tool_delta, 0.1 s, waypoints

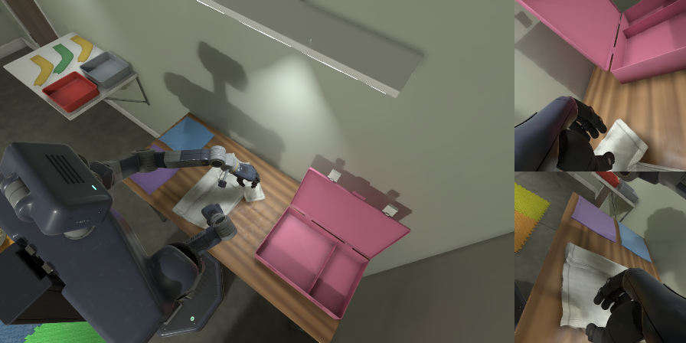R -143 1068 351, -2 100 3, -55 -3 83, 28, tips 15 25 124, 21 68 125, 4 69 125, -12 68 121, -28 71 109. L 15 1048 519, 7 100 0, -100 7 6, 28, tips 15 -25 125, 21 -68 126, 4 -69 125, -12 -69 122, -28 -71 109. Base. Camera 1161, 5 87 49, 100 -6 0

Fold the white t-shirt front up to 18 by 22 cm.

R501498504500500500501t500500500i500501500l500499500 L499490506500500502499t500501500i500499500m500500500r500500500l500500500 B500500500
